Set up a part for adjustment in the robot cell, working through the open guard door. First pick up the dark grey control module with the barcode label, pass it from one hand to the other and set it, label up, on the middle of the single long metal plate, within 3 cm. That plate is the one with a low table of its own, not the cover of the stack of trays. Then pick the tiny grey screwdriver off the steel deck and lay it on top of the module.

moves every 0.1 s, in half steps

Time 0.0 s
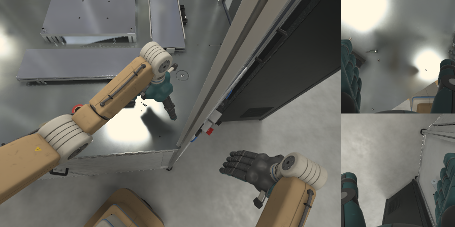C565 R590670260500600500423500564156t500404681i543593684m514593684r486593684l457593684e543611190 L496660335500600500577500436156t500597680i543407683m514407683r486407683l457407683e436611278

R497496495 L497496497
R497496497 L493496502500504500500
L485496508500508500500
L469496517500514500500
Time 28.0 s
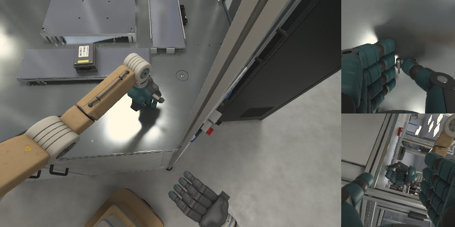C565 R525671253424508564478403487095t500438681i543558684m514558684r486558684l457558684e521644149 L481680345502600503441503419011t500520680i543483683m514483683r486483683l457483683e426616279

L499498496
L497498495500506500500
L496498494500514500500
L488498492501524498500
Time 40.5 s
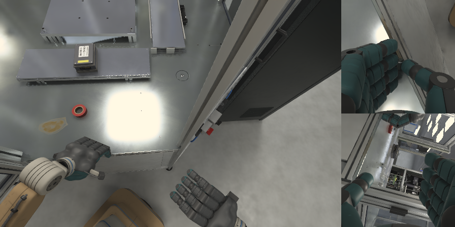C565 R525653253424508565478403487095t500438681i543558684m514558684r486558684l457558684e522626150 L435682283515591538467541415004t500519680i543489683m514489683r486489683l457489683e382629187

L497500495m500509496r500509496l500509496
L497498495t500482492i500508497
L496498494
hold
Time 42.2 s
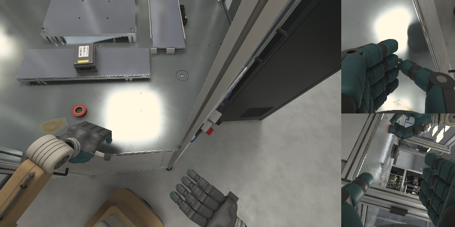C565 R525653253424509565478403487095t500438681i543558684m514558684r486558684l457558684e522626150 L437672299505592538468538413002t500517679i543490683m514490683r486490683l457490683e383633207

L510482615496490518500
L508484614496490518500
L505482611496490518500
L501478612497490516500
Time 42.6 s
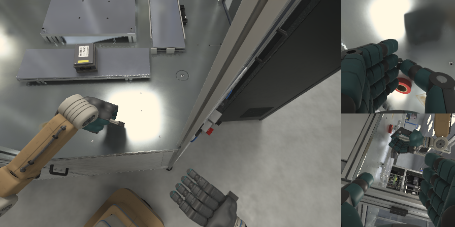C565 R525653253424509565478403487095t500438681i543558684m514558684r486558684l457558684e521626150 L438669324489593534471530409002t500517679i543490683m514490683r486490683l457490683e388629240

L494472612496490511500
L485468609496490507500
L477464606494492504500
L470460604496492501500t500483493m500509496r500509496l500508497
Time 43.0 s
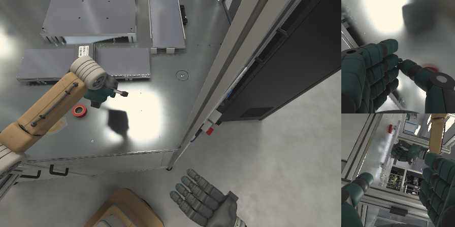C565 R525653253424509565478403487095t500438681i543558684m514558684r486558684l457558684e521626150 L435663349481594528476524406002t500517679i543490683m514490683r486490683l457490683e393617266

L462456601497492497500
L455456597496494492500
L450456593497496491500
L442458590500496487500
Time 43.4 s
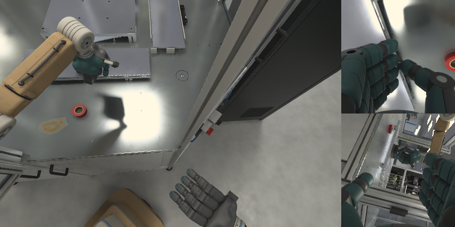C565 R524653253424509565478403487095t500438681i543558684m514558684r486558684l457558684e521626149 L426656368484596524482521404002t500518679i543490683m514490683r486490683l457490683e391601283

L439464589503494484500
L432470585504494480500
L432476578507496479500
L440488560508496482500
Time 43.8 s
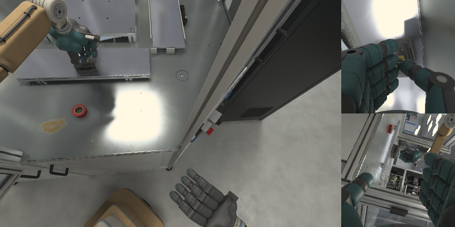C565 R524653253424509565478403487095t500438681i543558684m514558684r486558684l457558684e521626149 L410649390497597524490524403002t500518679i543490683m514490683r486490683l457490683e387586293

L455498540509496486500
L475508519507498492500
L488516504
L497518495
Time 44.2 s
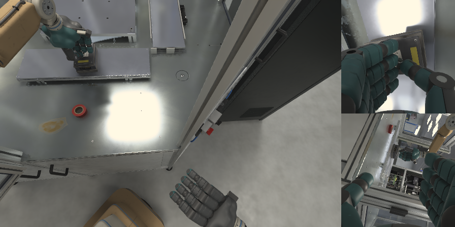C565 R524653253424509565478403487095t500438681i543558684m514558684r486558684l457558684e521626149 L405651395502596527493527404002t500518679i543490683m514490683r486490683l457490683e386581296

L500516494
L498510493
L500504494
hold
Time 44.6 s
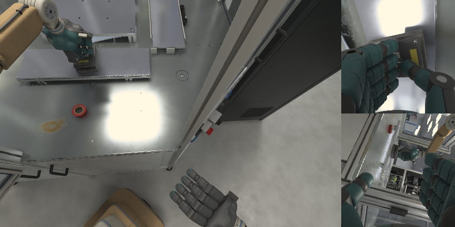C565 R524653253424509564478403487095t500438681i543558684m514558684r486558684l457558684e521626149 L405654395502596527493527404002t500517679i543490683m514490683r486490683l457490683e387582295

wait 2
Lt500492497i500504499m500505498r500505498l500504499
L500496494t500499500i500499500m500499500r500499500l500499500
Lt500501500
L499494491t500502500i500498500m500498500r500498500l500498500
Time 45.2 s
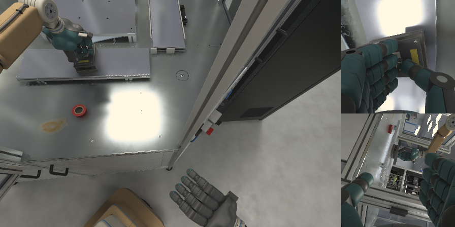C565 R524653253424509564478403487095t500438681i543558684m514558684r486558684l457558684e521626150 L406654396502596527493527404004t500518679i543488683m514488683r486488683l457488683e387582295

Lt500502500i500498500m500498500r500498500l500498500
L498490493t500503500i500498500m500498500r500498500l500498500
L500480494t500509501i500491500m500491500r500490500l500491500
L502470494t500510501i500491500m500490500l500491500
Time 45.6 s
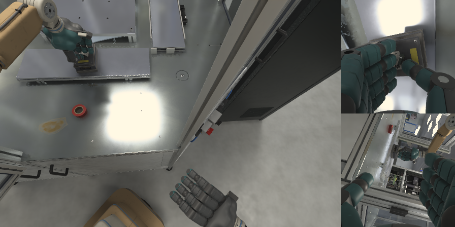C565 R524653253424509564478403487095t500438681i543558684m514558684r486558684l457558684e521626149 L405653395502596527493527404011t500522679i543484683m514484683r486484683l457484683e386582295

L506462489t500506501i500492500l500492500
L515458486t500502500r500496500
L535464476
L558474466
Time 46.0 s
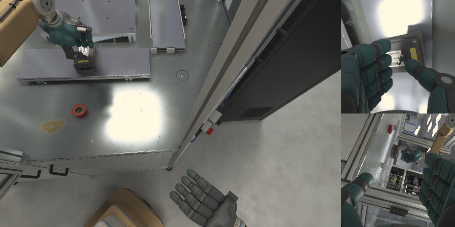C565 R524653253424509564478403487095t500438681i543558684m514558684r486558684l457558684e521626149 L409646393502596528493528404024t500527680i543477683m514477683r486477683l457477683e384583294

L575480458
L583482454
L585484453
L585482454
